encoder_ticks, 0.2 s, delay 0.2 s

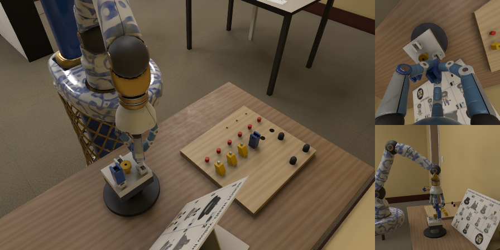R joints 7 18 -10 109 -1 54 -44, 460 -126 180, -1 -6 -100, 88 47 -4, 16, tips 0 -18 146, 8 5 143, -17 10 145. Torso joints 571. Base. Camera 873 -322 704, -54 45 -71, 66 75 -2
2126,2247,1933,3284,2041,2661,1547,16,0,-18,146,8,5,143,-17,10,145,571,0,0,2048

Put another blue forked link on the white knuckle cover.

2138,2258,1942,3282,2054,2660,1509,1,0,-1,137,4,2,140,-1,-9,132,571,0,0,2048
